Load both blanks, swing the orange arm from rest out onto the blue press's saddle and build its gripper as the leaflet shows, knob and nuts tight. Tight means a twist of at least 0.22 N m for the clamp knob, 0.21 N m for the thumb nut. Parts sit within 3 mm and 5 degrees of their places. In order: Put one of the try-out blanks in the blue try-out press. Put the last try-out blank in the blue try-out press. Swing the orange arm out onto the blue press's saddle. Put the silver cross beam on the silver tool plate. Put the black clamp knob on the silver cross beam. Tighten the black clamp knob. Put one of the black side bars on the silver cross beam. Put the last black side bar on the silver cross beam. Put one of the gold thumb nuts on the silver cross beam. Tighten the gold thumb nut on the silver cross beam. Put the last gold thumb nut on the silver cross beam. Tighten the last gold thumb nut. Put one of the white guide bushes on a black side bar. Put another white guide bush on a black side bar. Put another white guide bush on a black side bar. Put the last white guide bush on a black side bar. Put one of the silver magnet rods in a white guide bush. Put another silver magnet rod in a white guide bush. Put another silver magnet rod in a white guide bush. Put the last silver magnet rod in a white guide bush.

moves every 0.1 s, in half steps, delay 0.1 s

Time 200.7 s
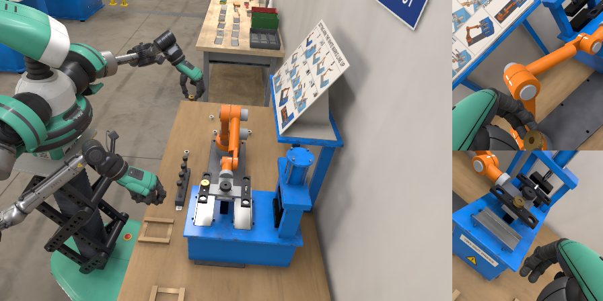C540 R454675392500600501600500503038t515521624i524573625m507573626r490540566l479539560e364658347 L479653505500600499403500524019t516471624i524437626m506438625r490457556l478458551e418645582

B538460461
B537462463
Lt501477492i497514496 B533464466
B529469471
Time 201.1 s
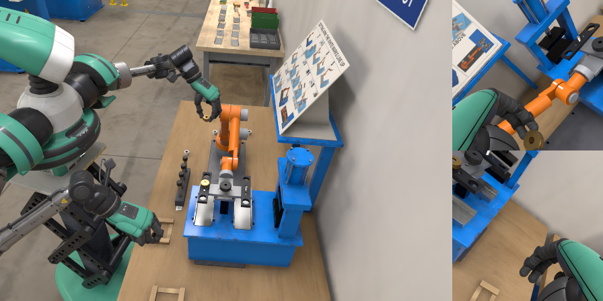C540 R457675361500600501600500491038t515521624i524573625m507573626r490540566l479539560e363658327 L495653471500600500406500535019t516471624i524437626m506438625r490457556l478458551e443645554

B524475476
B517482482
B510490490
hold
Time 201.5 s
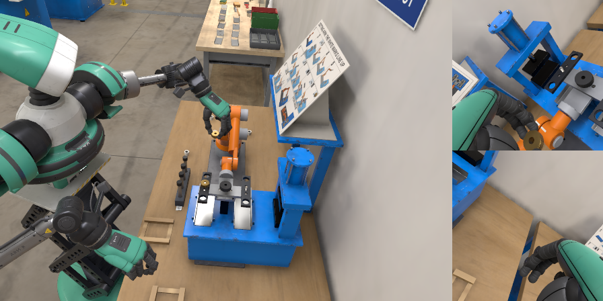C540 R457676343500600501599500485038t515521624i524573625m507573626r490540566l479539560e360658314 L502653450500600500409500541019t516471624i524437626m506438625r490457556l478458551e457645534

hold
hold
hold
hold
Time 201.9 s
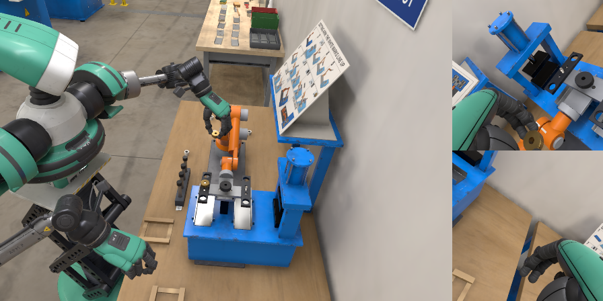C540 R457675344501600500599500485038t515521624i524573625m507573626r490540566l479539560e360658313 L502652451500600499409500541019t516471624i524437626m506438625r490457556l478458551e458645533

hold
hold
hold
L518504474500494500500
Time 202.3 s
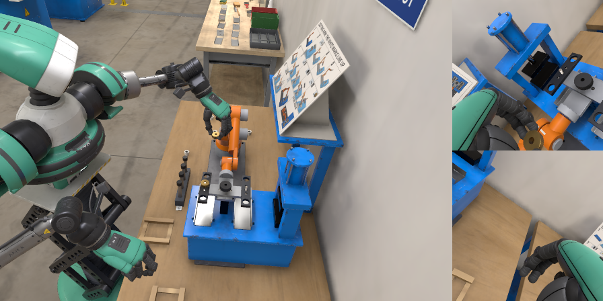C540 R457675343500600501599500485038t515521624i524573625m507573626r490540566l479539560e360658313 L502653450500600500409500541019t516471624i524437626m506438625r490457556l478458551e458645533

L541510440500488500500
L554514418500484500500
L559514412502482499500
L561514411500482497500
